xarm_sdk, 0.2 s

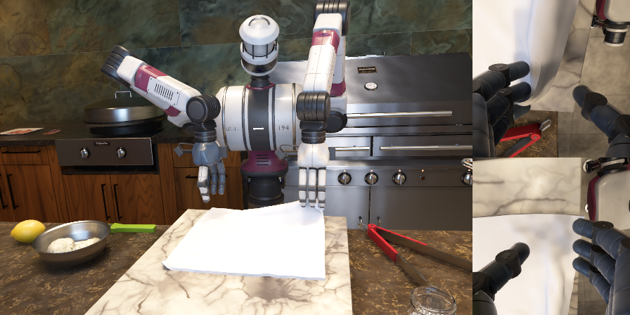R 450 -115 92, 0 0 -100, -100 9 0, 45, tips 0 -32 145, 23 30 147, 0 30 147, -23 30 146. L 479 167 91, 0 0 -100, -100 10 0, 43, tips 0 32 145, 23 -30 147, 0 -29 147, -23 -30 146. Camera 1416 134 436, -96 -17 -24, -16 99 -5
right.set_servo_cartesian([449.5, -115.0, 92.1, -179.8, 0.3, -95.4])
right.set_gripper_position(300)
right.move_thumb(0.0, -32.0, 145.1)
right.move_index(23.0, 30.0, 146.5)
right.move_middle(0.0, 30.2, 146.7)
right.move_ring(-23.0, 30.0, 146.3)
left.set_servo_cartesian([479.3, 167.0, 91.1, -179.8, -0.1, -95.6])
left.set_gripper_position(289)
left.move_thumb(0.0, 31.9, 144.7)
left.move_index(23.0, -30.4, 146.6)
left.move_middle(0.0, -28.8, 146.5)
left.move_ring(-23.0, -29.5, 146.5)

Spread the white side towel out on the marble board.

right.set_servo_cartesian([448.9, -114.6, 94.8, -179.9, 0.2, -95.4])
right.set_gripper_position(306)
right.move_thumb(0.0, -32.2, 145.0)
right.move_index(23.0, 30.3, 146.4)
right.move_middle(0.0, 30.5, 146.7)
right.move_ring(-23.0, 30.6, 146.2)
left.set_servo_cartesian([479.3, 166.8, 93.5, -179.9, -0.1, -95.6])
left.set_gripper_position(294)
left.move_thumb(0.0, 31.9, 144.8)
left.move_index(23.0, -30.2, 146.7)
left.move_middle(0.0, -29.7, 146.5)
left.move_ring(-23.0, -30.0, 146.5)
